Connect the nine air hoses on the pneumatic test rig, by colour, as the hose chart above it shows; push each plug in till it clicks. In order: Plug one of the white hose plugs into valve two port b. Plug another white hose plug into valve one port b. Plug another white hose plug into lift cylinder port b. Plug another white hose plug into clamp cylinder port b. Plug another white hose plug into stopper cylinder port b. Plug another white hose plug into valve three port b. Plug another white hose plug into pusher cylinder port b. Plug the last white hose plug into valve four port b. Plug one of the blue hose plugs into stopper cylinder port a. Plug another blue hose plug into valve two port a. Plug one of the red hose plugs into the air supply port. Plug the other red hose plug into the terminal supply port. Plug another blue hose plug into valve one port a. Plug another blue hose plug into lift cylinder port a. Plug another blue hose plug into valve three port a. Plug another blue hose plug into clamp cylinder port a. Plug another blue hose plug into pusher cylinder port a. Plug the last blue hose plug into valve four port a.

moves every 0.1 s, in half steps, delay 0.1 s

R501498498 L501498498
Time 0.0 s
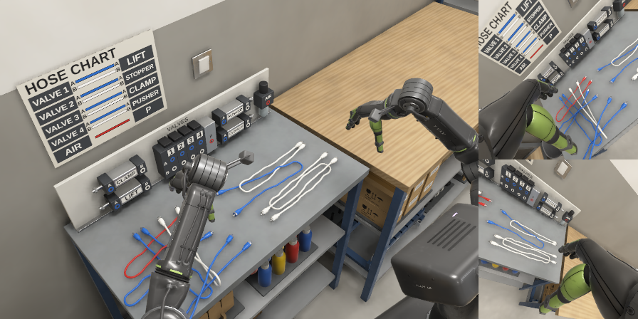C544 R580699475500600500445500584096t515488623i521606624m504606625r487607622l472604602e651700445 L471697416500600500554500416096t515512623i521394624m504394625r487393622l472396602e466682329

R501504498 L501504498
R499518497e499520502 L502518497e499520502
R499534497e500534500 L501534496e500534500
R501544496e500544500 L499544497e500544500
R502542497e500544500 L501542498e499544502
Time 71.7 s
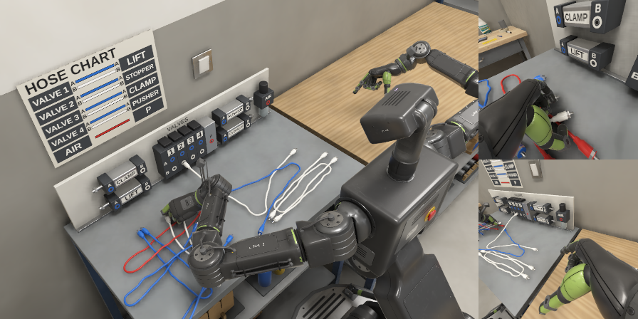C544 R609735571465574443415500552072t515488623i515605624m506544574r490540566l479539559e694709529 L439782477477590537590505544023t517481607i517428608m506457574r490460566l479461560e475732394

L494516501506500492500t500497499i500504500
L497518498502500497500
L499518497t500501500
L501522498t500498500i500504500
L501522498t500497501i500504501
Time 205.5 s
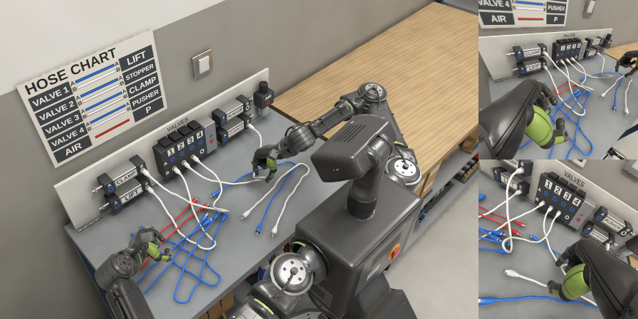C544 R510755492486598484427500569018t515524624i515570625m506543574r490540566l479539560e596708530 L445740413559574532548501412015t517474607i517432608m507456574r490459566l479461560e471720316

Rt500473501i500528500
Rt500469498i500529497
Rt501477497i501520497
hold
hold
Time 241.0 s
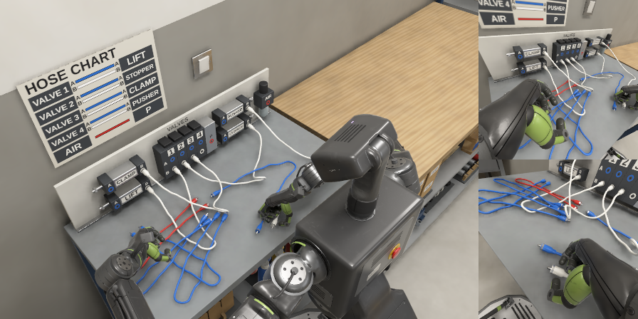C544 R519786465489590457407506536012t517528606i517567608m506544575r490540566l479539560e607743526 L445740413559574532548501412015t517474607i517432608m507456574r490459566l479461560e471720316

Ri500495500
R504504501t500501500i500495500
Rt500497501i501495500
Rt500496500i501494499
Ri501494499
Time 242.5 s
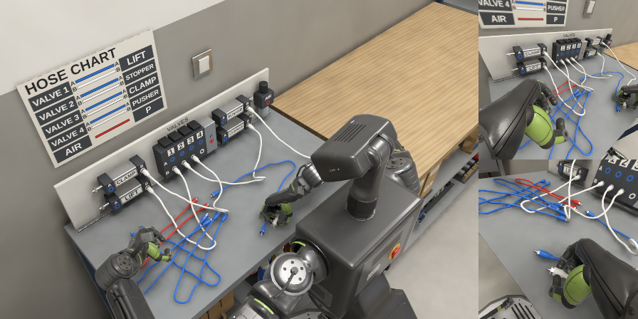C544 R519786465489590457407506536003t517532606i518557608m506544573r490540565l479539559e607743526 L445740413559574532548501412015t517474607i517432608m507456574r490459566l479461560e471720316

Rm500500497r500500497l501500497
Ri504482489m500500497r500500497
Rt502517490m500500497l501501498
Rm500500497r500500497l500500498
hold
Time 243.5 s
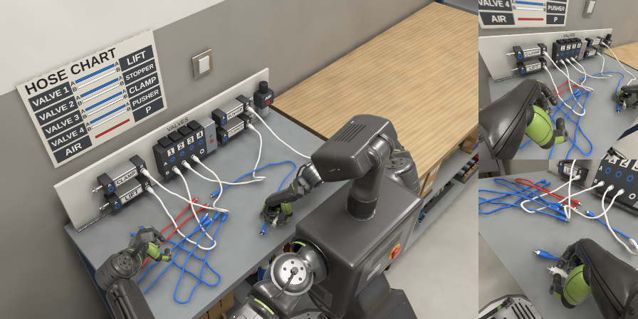C544 R519785465490590457407507536002t518534607i518557609m506544565r490541558l479540552e607742527 L445740413559574532548501412015t517474607i517432608m507456574r490459566l479461560e471720316

R503462499t501515492i503484490m500501498r500501499l500501499
R502470501t501510495i502488493r500501498
R502482501t501509496i502489494
R502492501r499501499l500501499
R502496501
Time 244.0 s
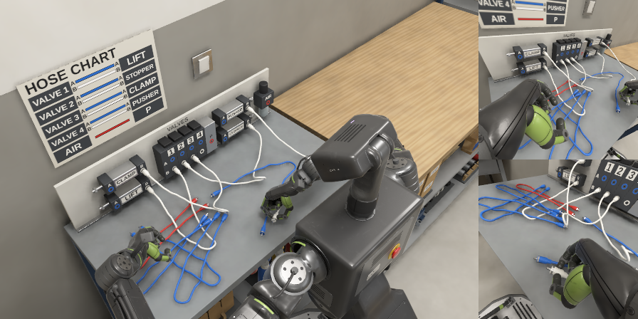C544 R519778465490590457407507536002t518533607i518557609m506545562r490542556l478541551e606738528 L445740413559574532548501412015t517474607i517432608m507456574r490459566l479461560e471720316

hold
hold
hold
hold
R497498505500502500500
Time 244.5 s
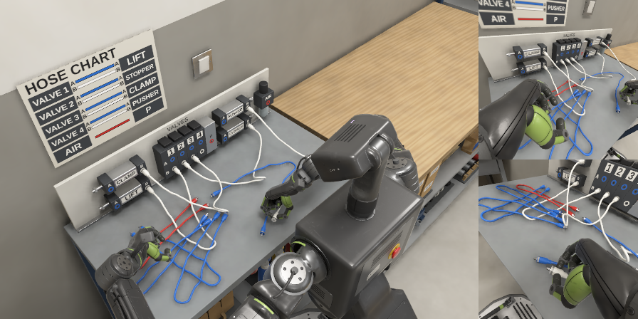C544 R519778465490590457407507536002t518533607i519557609m506545562r490542555l478542550e606738528 L445740413559574532548501412015t517474607i517432608m507456574r490459566l479461560e471720316

R491494513500504500500
R476488527501510503500
R461482539501516503500e482488505
R452472545501524503500e472488505
R449462545501532506500e463492501
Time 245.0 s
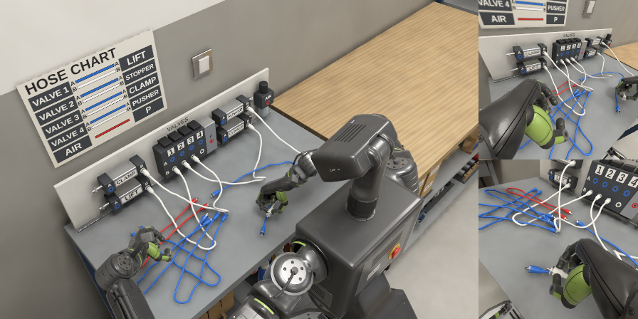C544 R512775472485590458411506545002t518533607i519556609m506545562r490542555l478542550e602736528 L445740413559574532548501412015t517474607i517432608m507456574r490459566l479461560e471720316

R451454544503542507500e451488500
R451450544503550507500
R451452547504556505500t501510495r500501500
R454458553502558504500t501511494i502489493
R455466559503558502500t501513493i502487492
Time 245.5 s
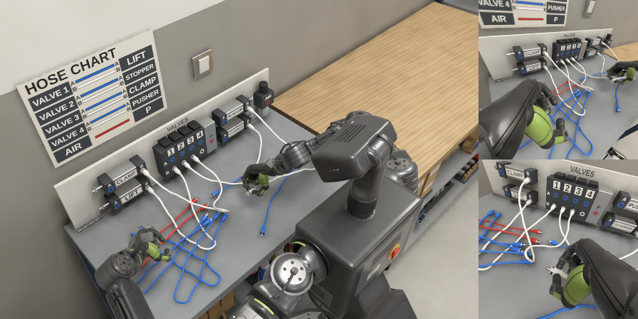C544 R497763485465589471439501579002t518533607i519556609m506545562r490543555l478542550e586734528 L445740413559574532548501412015t517474607i517432608m507456574r490459566l479461560e471720316

R454468563502558501500t501515491i502485490e431478487
R457472563500558500500t502517490i502484489
R459476564498560499500t502518489i501482488
R456484564490562500500t502519488i502482487
R455496562482564502500
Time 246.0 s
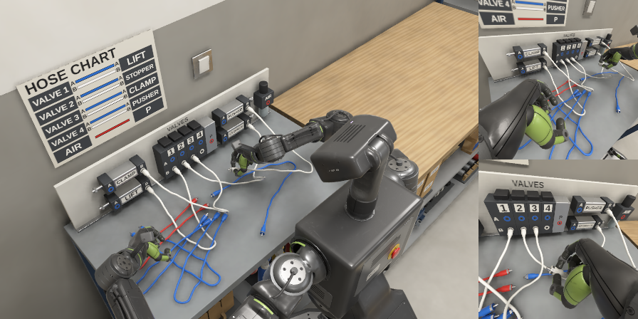C544 R484756503455589493490503599002t517533607i519556609m506545562r490543556l478542550e568730522 L445740413559574532548501412015t517474607i517432608m507456574r490459566l479461560e471720316

R455512562469566506500t503519488
R457526560459568513500e457518471
R459536557458568519500e464524471
R461542553458564522500e469526471
R463546547466552521500e474522475
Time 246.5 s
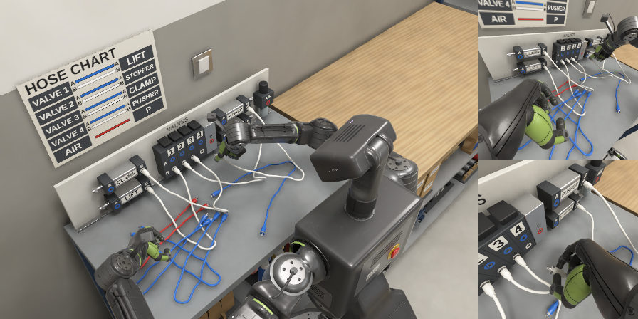C544 R470762519443582495547537580002t518534607i519557609m506545562r490543556l478542550e557735514 L445740413559574532548501412015t517474607i517432608m507456574r490459566l479461560e471720316

R467548541476538517500
R475540534487522513500
R478528529495510507500
R485514519501504503500
R493504510
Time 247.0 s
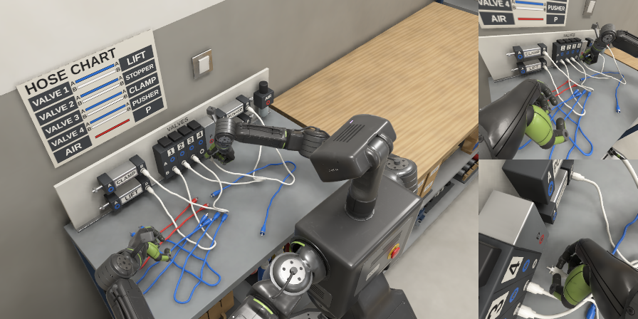C544 R461772529434575498560554558002t518533607i519557609m506545562r490543556l478542550e552738509 L445740413559574532548501412015t517474607i517432608m507456574r490459566l479461560e471720316

Rt502517490i503483489
R502498501t501513493i502487492
Rt501509495i501490494
hold
Ri502490494
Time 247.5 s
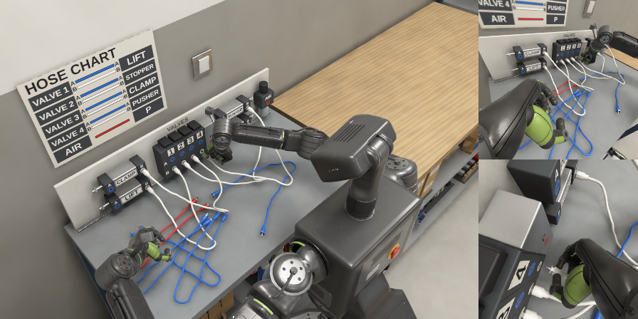C544 R460773530434575499560554558002t518533607i518557610m506545562r490543556l478542550e551737509 L445740413559574532548501412015t517474607i517432608m507456574r490459566l479461560e471720316

hold
R504496498
R502496497
R504496498499500502500
R503498499
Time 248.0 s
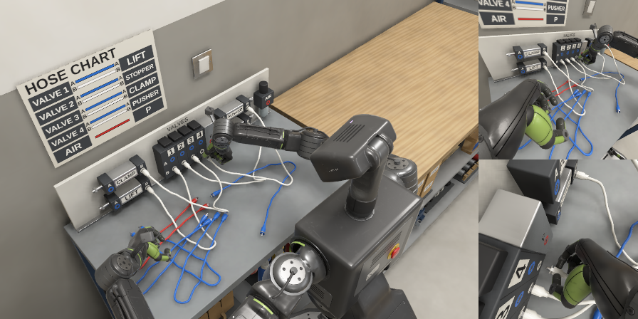C544 R460773530434575499560554559002t518533607i519557610m506545562r490543556l478542550e551738509 L445740413559574532548501412015t517474607i517432608m507456574r490459566l479461560e471720316

hold
hold
hold
hold
hold
R499498504498498496500
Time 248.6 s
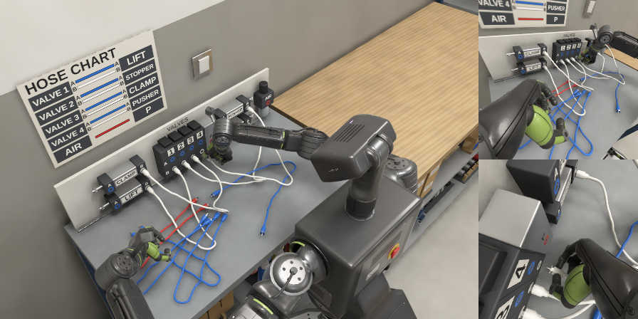C544 R460773530433574499560555558002t518533607i519557610m506545562r490543556l478542550e552738509 L445740413559574532548501412015t517474607i517432608m507456574r490459566l479461560e471720316

R495498507493494493500
R494498508491494492500
R494500508493494493500
R494498508495496497500
R497498508
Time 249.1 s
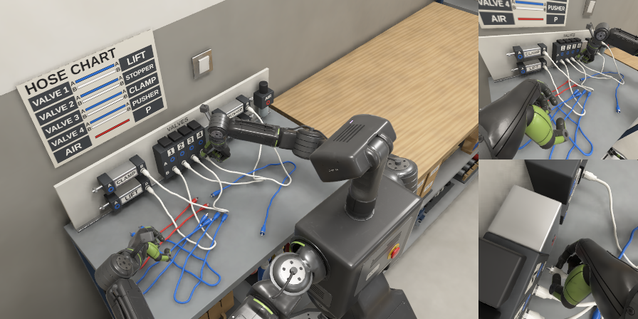C544 R458773532439578491561554558002t518533607i519557610m506545562r490543556l478542550e547733506 L445740413559574532548501412015t517474607i517432608m507456574r490459566l479461560e471720316

R499496504
R502492504t501511494i501489493
R502492504t502512493i502487492
R502492504t502514492i503486491
R502492504t503516491i504484490
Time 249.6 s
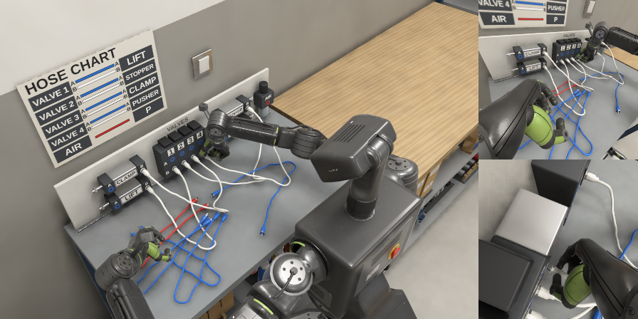C544 R458772532439578490561555558002t517533607i518557610m506545562r490543556l478542550e546732506 L445740413559574532548501412015t517474607i517432608m507456574r490459566l479461560e471720316

R502492504t503517489i504483488
R501492506t503519488i504481487
R501492506
R501490506
R502494504i504481487
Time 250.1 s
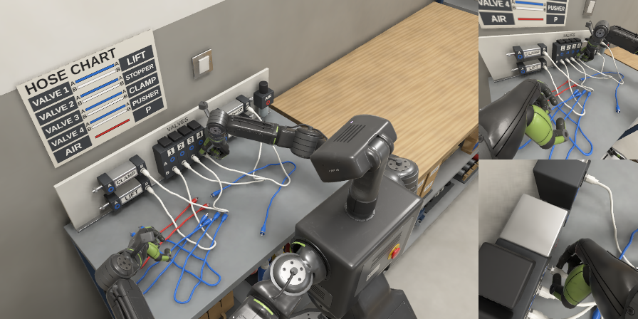C544 R458771533439578490561555558002t518534607i519557610m506545562r490543556l478542550e546732505 L445740413559574532548501412015t517474607i517432608m507456574r490459566l479461560e471720316

R502494504
R502496504
R502496504
hold
hold
R498496506502496501500
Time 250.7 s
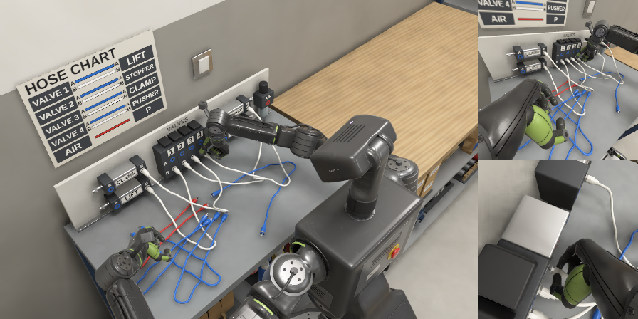C544 R458771533439578490561555558002t517534607i518557610m506545562r490543556l478542550e546731505 L445740413559574532548501412015t517474607i517432608m507456574r490459566l479461560e471720316

R496494509502494501500
R493492510
R492490512
R488490514
R486490517
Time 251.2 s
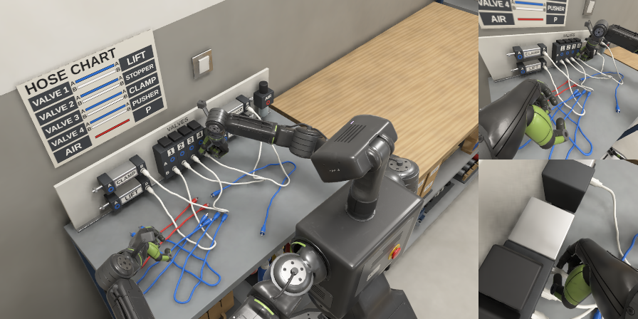C544 R457771534439578489559554559002t516534606i518557610m506545562r490543556l478542550e543729504 L445740413559574532548501412015t517474607i517432608m507456574r490459566l479461560e471720316

R489492512502500501500e486476488
R490496510t505518490i505480486e490478493
hold
hold
hold
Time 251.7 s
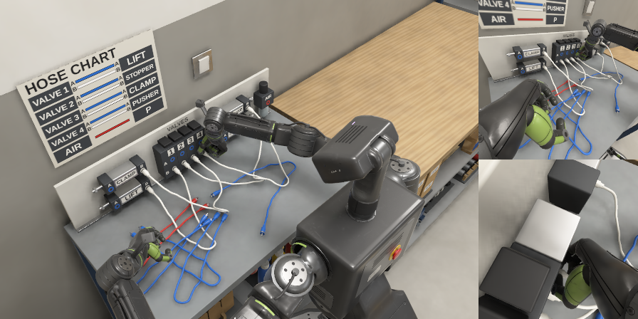C544 R456771535439579489560554559002t515535606i518558610m506545562r490543556l478542550e542727503 L446740413559574532548501412015t517474607i517432608m507456574r490459566l479461560e471720316

R499498504504502505500
R506500499509506508500
R508500496509506508500
R508502496509506508500
R508500496
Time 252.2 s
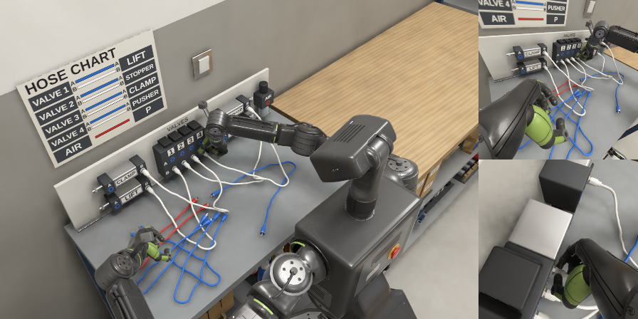C544 R456771535435576495559554560002t516534607i518557610m506545562r490543556l478542550e547731508 L445740414559574532548501412015t517474607i517432608m507456574r490459566l479461560e471720316

Rt503517490i504482487
Rt503518489i504481486
hold
Rt502515492i503485490
Rt501505498i501494497
